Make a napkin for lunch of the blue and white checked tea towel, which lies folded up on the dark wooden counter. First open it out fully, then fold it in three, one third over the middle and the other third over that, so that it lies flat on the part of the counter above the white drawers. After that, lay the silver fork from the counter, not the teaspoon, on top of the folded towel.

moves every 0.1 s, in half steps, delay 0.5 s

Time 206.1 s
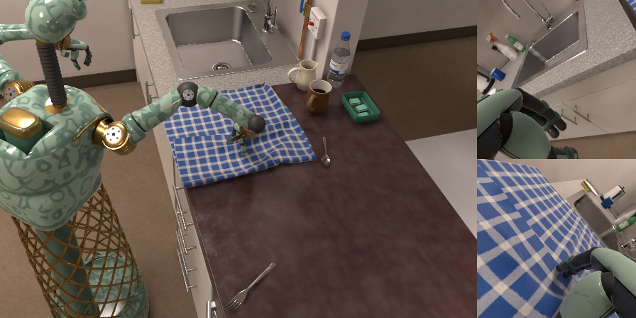C546 R516792546500600503471497596081t513495603i518589604m504591605e476731530 L379770613500600500438500421022t513478605i518443606m504443606e309736590

hold
Rm500497500
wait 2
R500484496t501499500
R499462497t500506503i500496501m500493500
R490446506t499509502i500488501m500487500
R480440516500498500500t499508501i500488500
R461448533497496501500t500516500i499494501m500499500
R446460548496494500500t500500499i500503499m500498500
R447468550498494499500t500501500i500498500m500498500
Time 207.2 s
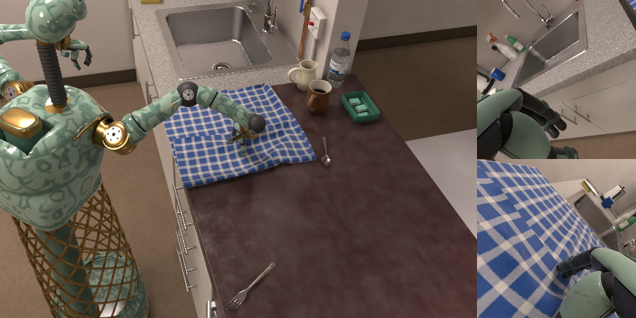C546 R516790545499600502471497596081t514495603i518589604m504588605e475729530 L379770613500600500438500421022t513478605i518443606m504443606e309736590

R453474543500494500500t501512499i500486499m500491499
R472486521499496502500t500497500i500497499m500499500
R491496504
Ri500506500
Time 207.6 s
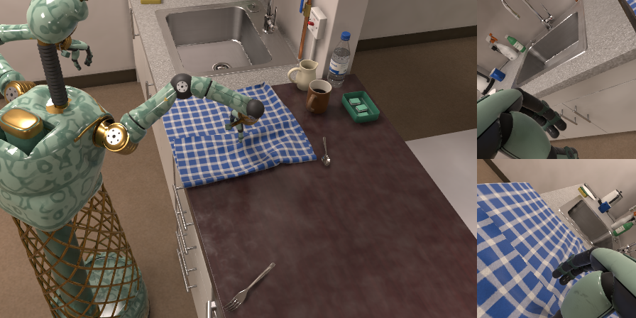C546 R510778551499600501469499595058t513508605i518578606m504578605e467722535 L379770613500600501438500421022t513478605i518443606m504443606e309736590

hold
hold
hold
R498500499
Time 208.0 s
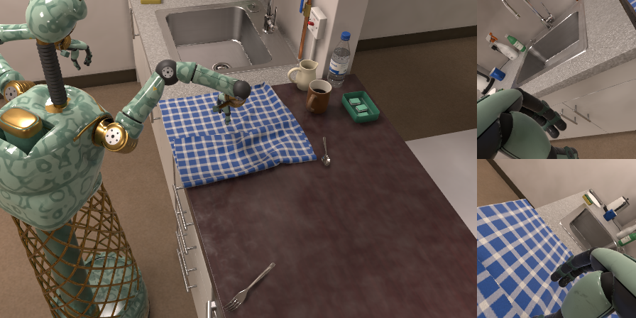C546 R502774559500600500466500594049t513510605i518571605m504574605e461719539 L379770613500600500438500421022t513478605i518443606m504443606e309736590

hold
hold
R499500497
hold
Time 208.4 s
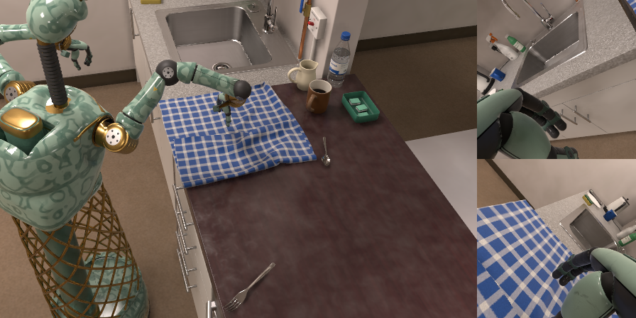C546 R503774559499600500466500594060t513503605i518575606m504576605e461719539 L379770613500600500438500421022t513478605i518443606m504443606e309736590

hold
R481502517500498500500t500508500i500492500m499492500
R460504539500494500500t500512500i500489500m499488500
R442506555500492500500i500489500m500488500
R432508565500490500500t500504500i500498500m500499500
R429508570500490500500t501516497i500490498m500495499
R429510570502490501500t500500499i500498500m500499500
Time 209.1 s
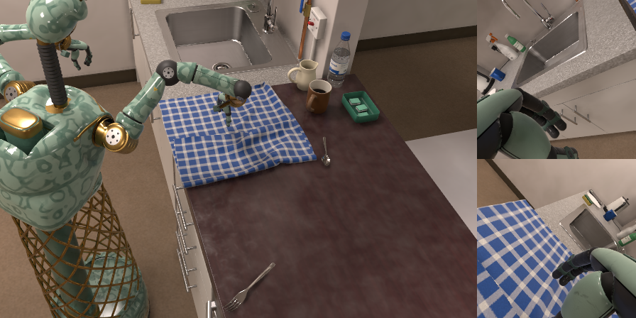C546 R502774559499600500466500594059t513503605i518575606m504576605e460719540 L379770613500600500438500421022t513478605i518443606m504443606e309736590

R430514568502490501500t501513497i500489498m500493499
R433518566502490501500t499495501i500502501m500500501e462508518
R438526562503494502500e478500506
R445532557505498503500e487498502
